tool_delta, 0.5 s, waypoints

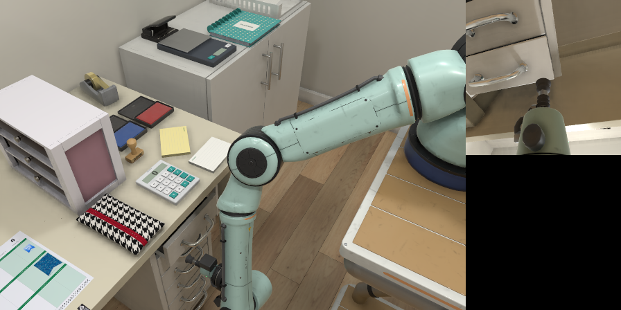R -120 888 561, -84 12 53, -54 0 -84, 40. Camera 1458, 0 68 74, 100 0 0

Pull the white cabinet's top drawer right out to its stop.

R491494550500500500460
